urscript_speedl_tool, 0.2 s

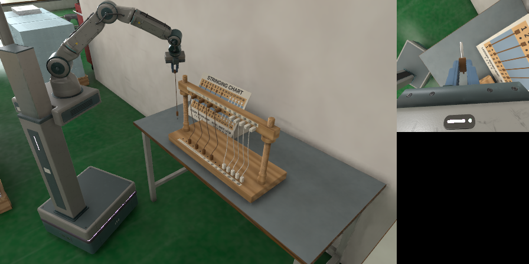R -141 635 1632, -8 94 33, 98 0 21, 13. Base. Camera 977, 0 55 83, 100 0 0

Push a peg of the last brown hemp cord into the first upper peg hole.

speedl(in_tool([0.099, 0.006, 0.038, 0.05, 0.00, -0.14]), a=5)
rq_move(255)
set_base([-0.028, 0.000, -0.12])
